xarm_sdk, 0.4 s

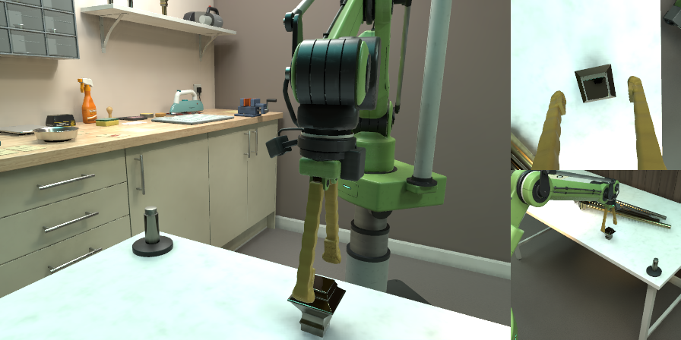R 586 730 86, 0 0 -100, -71 -71 0, 96. Camera 791 1127 332, -27 -93 -24, -96 27 1
arm.set_servo_cartesian([586.5, 729.6, 86.0, -179.9, 0.1, -45.1])
arm.set_gripper_position(850)

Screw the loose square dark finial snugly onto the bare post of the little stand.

arm.set_servo_cartesian([586.7, 729.6, 53.4, -180.0, 0.1, -45.3])
arm.set_gripper_position(682)
